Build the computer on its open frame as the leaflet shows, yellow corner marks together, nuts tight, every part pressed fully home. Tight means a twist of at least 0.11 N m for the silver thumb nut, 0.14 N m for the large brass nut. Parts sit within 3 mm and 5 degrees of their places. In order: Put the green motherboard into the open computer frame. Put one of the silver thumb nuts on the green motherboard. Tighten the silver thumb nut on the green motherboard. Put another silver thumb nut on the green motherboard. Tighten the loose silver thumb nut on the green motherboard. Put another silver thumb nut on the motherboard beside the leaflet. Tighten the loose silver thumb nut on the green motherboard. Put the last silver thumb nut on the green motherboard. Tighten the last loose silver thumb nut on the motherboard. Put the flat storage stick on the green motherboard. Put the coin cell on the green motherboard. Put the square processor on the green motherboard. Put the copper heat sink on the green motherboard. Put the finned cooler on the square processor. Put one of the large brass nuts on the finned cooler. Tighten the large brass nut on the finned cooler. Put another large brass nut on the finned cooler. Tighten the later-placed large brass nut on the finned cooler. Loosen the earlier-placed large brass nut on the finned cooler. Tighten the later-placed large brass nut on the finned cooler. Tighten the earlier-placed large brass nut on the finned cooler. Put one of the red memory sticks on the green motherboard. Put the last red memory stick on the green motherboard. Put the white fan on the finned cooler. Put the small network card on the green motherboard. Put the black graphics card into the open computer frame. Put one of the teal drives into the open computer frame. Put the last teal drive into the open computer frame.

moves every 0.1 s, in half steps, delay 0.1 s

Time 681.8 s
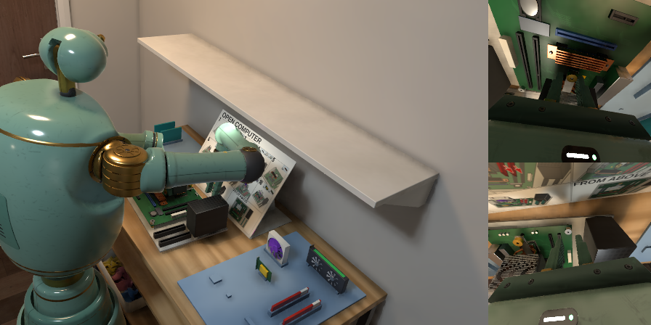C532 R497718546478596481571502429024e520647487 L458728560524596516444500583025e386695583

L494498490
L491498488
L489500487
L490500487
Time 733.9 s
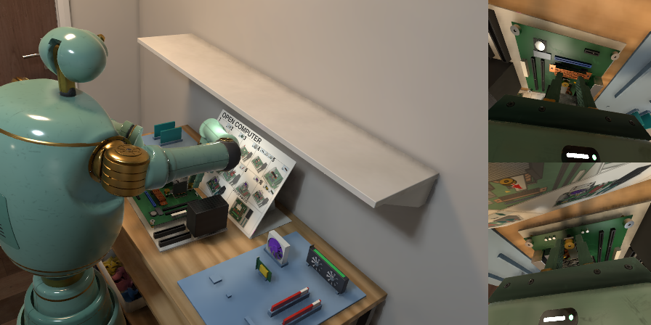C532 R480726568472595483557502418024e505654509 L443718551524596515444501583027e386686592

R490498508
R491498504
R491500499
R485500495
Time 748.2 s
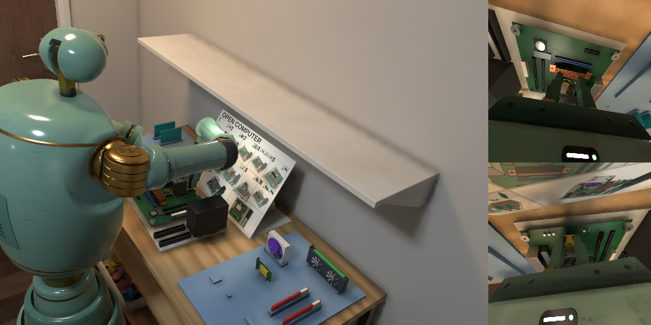C532 R478726568475595479567502426018e503654511 L443718551524596515444501583027e386686592

R497498499500534500500
R498498501501530502500
R498498501501524502500
R498498501500514500500
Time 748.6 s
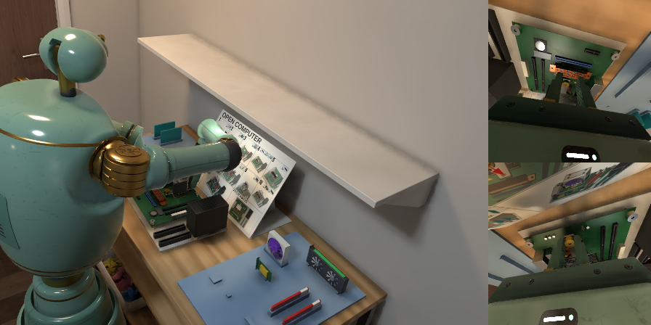C532 R478726568471595485550502413018e506654508 L443718551524596515444501583027e386686592

hold
hold
R498498501500510500500
R498498501500520500500e508490493
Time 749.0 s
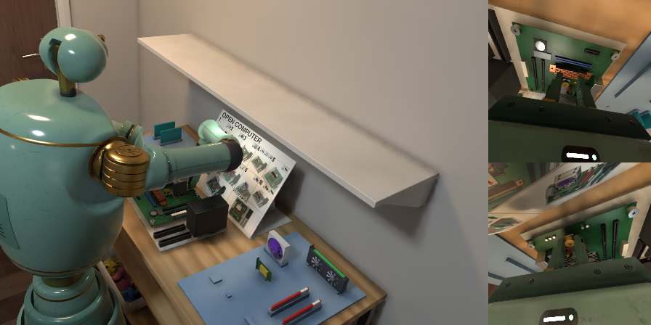C532 R478726568470595487545502411018e506654507 L443718551524596515444501583027e386686592

R498498501500528500500
R497500499500534500500
R498500501500532500500
R498500501500522500500
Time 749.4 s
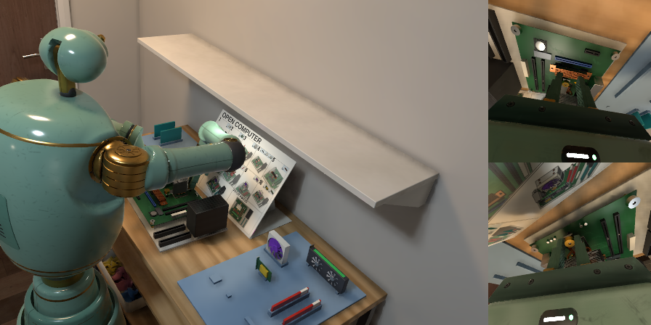C532 R477726568469595493527502404019e508652505 L443718551524596516444501583027e386686592

R500500500500512500500
hold
hold
R500500500500500500515
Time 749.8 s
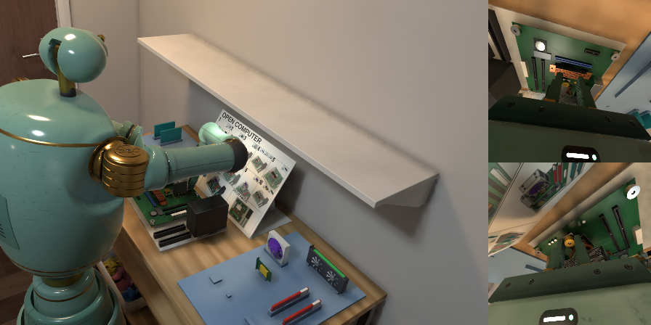C532 R477726568468595496517501402019e510652504 L443718551524596515444501583027e386686592

R500500500500500500506
hold
hold
hold
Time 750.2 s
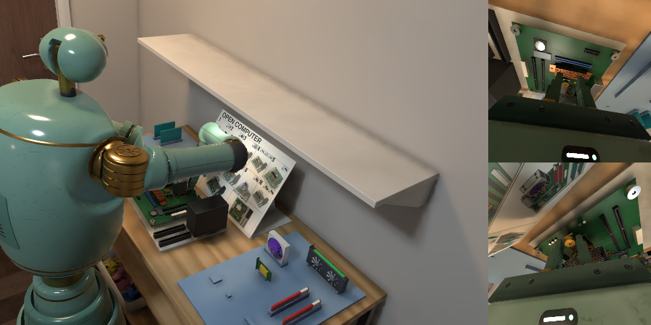C532 R477726568468595496517501402025e510652504 L443718551524596515444501583027e386686592

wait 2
R500498500500492500500
R500498500500484500500
R500498500502474499500
R499498498502466499500
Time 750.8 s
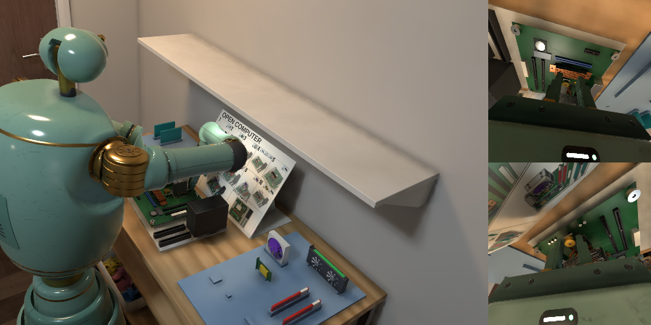C532 R477726568468595494523501403025e509652505 L443718551524596515444501583027e386686592

R499500498500462500500
R497500499500462500500
R500500500500462500500
R500498500500462500500
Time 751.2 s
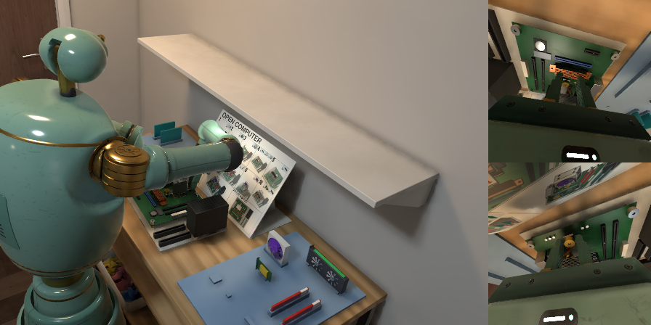C532 R478726568471595486549502413025e506653508 L443718551524596515444501583027e386686592

R500498500500462500500
R497500499499462498500
R497500499499462498500
R500498500500464500500
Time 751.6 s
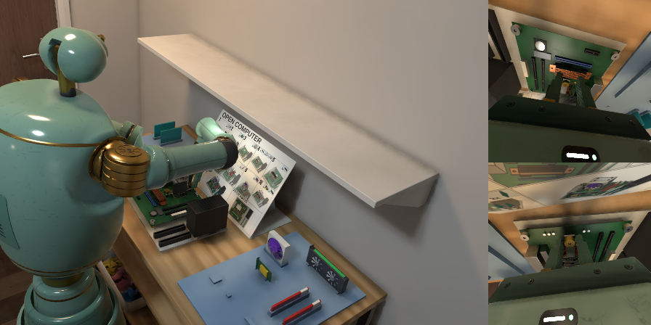C532 R478726568476595478572502431025e503654511 L443718551524596516444501583027e386686592

R500500500500472500500
R500500500500480500500
R500500500500488500500
hold
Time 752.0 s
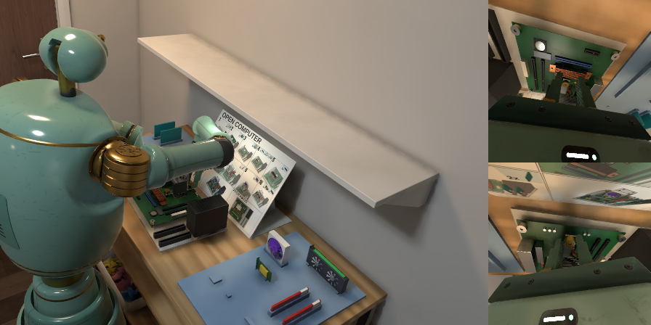C532 R478726568481595473585502448025e500655513 L443718551524596515444501583027e386686592

hold
R499498498500502500475
hold
hold
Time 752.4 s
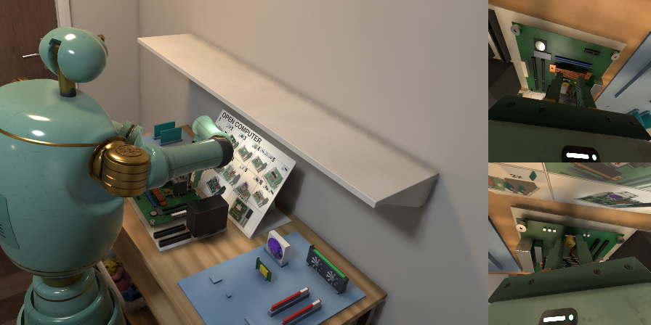C532 R478726568482595473586502450021e500655514 L443718551524596515444501583027e386686592

hold
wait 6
R499498498499508498500
R499498498499518498500
R499498498500528500500
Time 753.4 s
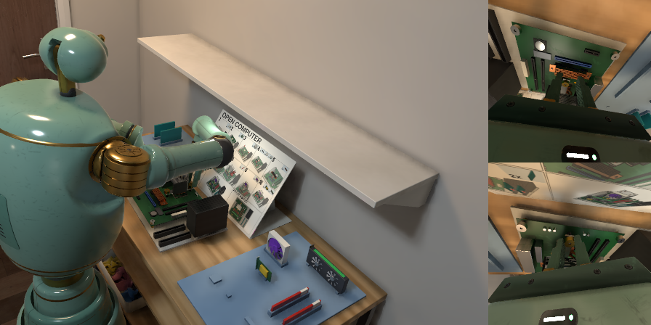C532 R478726568482595473585502448019e500655513 L443718551524596515444501583027e386686592

R499498498500534500500
R500498500500530500500
R500498500500522500500
hold
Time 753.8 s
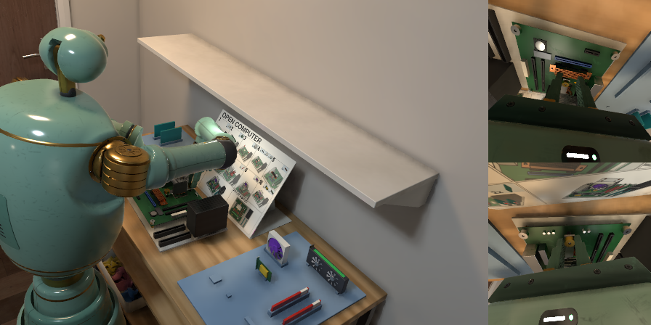C532 R478726568476595478572502430019e502655511 L443718551524596515444501583027e386686592

R500498500500504500500
hold
hold
R500498500500508500500
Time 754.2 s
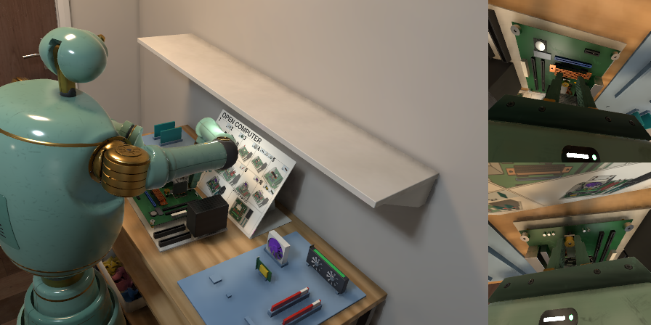C532 R478726568475595479568502427019e503655511 L443718551524596515444501583027e386686592

R500498500500516500500
R499498498502526499500
R499498498500534500500
R499498498500530500500
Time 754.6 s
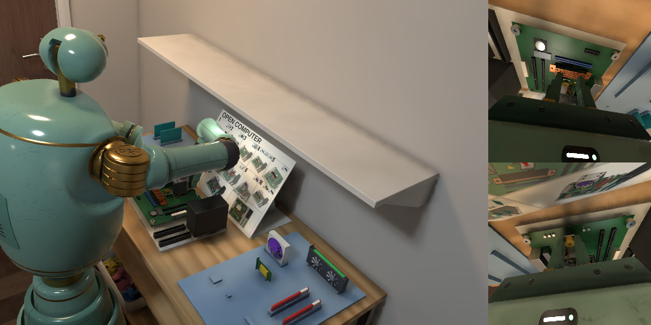C532 R478726568473595483559502419018e505654509 L443718551524596515444501583027e386686592

R500498500500520500500
R500498500500512500500
hold
hold
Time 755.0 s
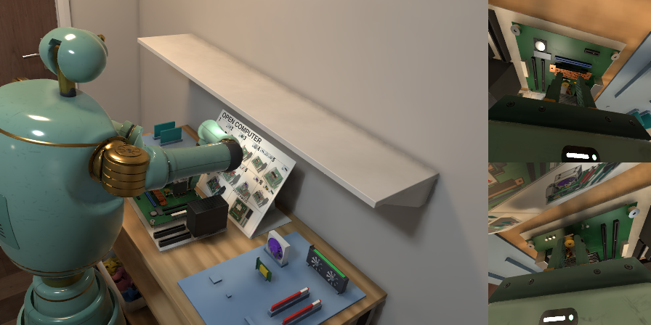C532 R478726568470595487545502411018e506654507 L443718551524596515444501583027e386686592

R499498498500510500500
R499498498500518500500
R500498500500528500500e510488492
R500498500500536500500
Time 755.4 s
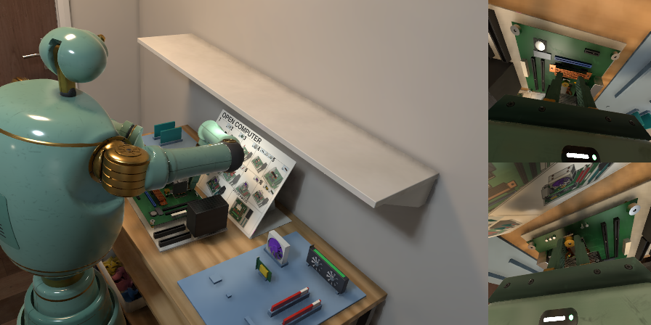C532 R478726568470595489539502408018e507653506 L443718551524596515444501583027e386686592

R500498500500532500500
R500498500498522501500
R500498500498512501500
hold
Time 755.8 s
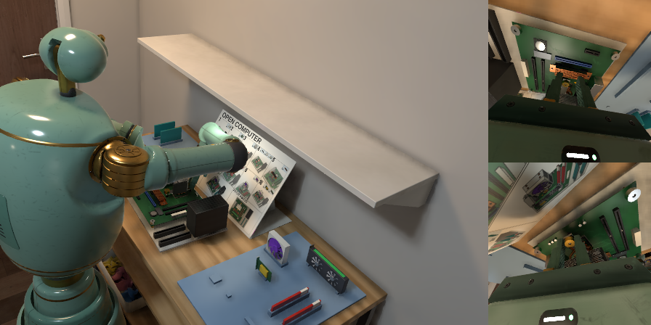C532 R477726568468595496519502402019e509652504 L443718551524596515444501583027e386686592

hold
R500498500500502500515
R500498500500502500511
hold
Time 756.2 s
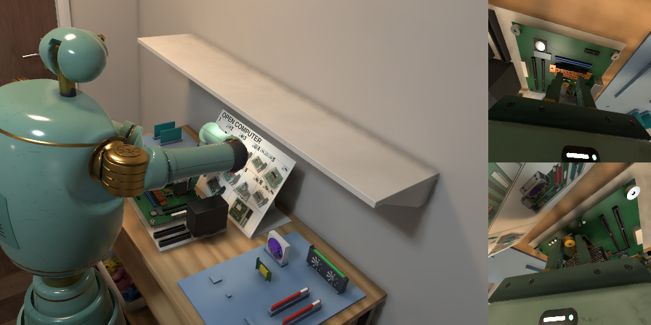C532 R477726568467594496517502401035e510651504 L443718551524596515444501583027e386686592

hold
hold
hold
R499496498502496499500
R500490500502492499500
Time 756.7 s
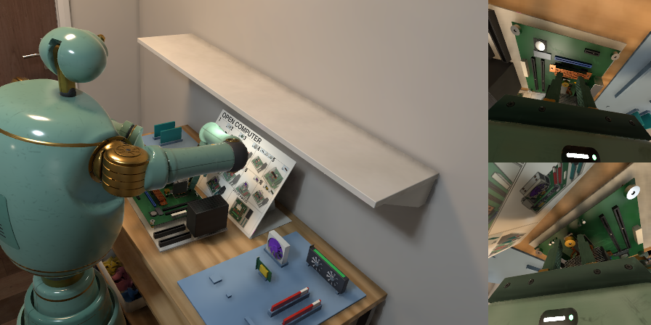C532 R478726568468595496517502401030e510651504 L443718551524596515444501583027e386686592

R500486500500486500500
R500484500500482500500
R502482499500482500500
R505480496500480500500
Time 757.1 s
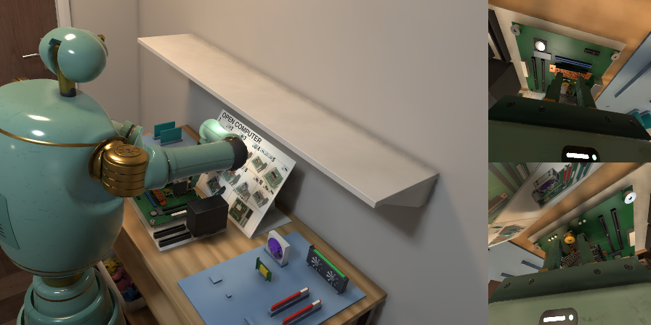C532 R478723568468595493527502404030e509650504 L443718551524596515444501583027e386686592

R516482476500474496500
R529486458503470492503
R536488449504468490500
R538486448504468490500
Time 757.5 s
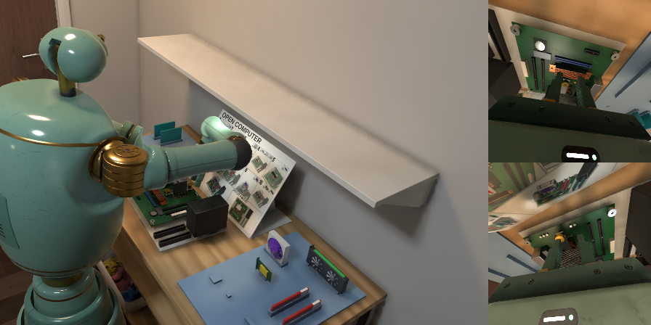C532 R483720562474596489546503411030e512648502 L443718551524596515444501583027e386686592

R538484450504468490500
R535480452504468490503
R518474452506472489503
R502468452510476487494
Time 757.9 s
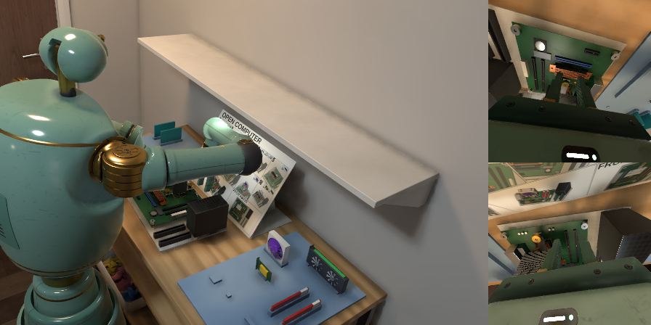C532 R491716551485598488567502425033e518645492 L443718551524596515444501583027e386686592

R495466455514478486500
R491466456514478486500
R491466456512478487500
R494468457513476489500
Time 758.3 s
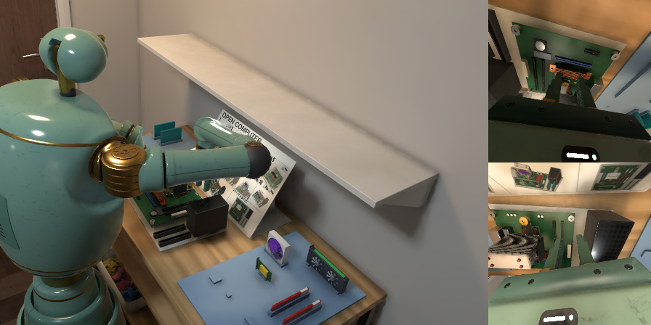C532 R490709541496600497579501438027e523639481 L443718551524596515444501583027e386686592

R504480455506472493500
R515492455499468498500
R518498458498466501500
R518498458498464501500
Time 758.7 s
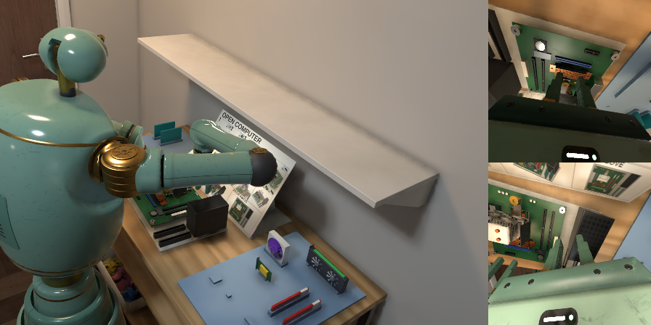C532 R492705532501600502591500458027e526637470 L443718551524596515444501583027e386686592

R519498456496464500500
R521498455496464500500
R521498455498466501500 L503500503
R520498453498466501500 L509502505500498500500
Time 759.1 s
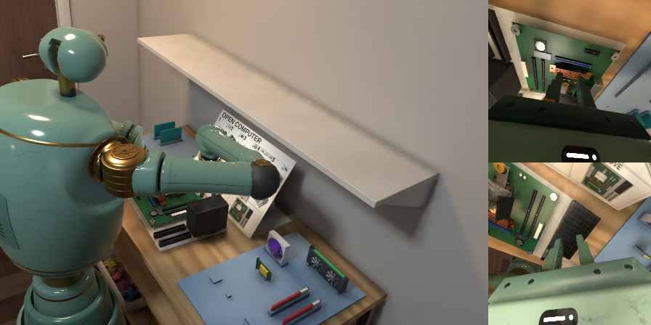C532 R497705523500600500599500484027e527639459 L443718551524596515444501583027e386686592

R521498455497464499500 L514506507500494500500
R520498458497464499500 L518508512500494500500
R520500458496466500500 L519510514501494502500
R521500455496464500500 L519510514500494500500
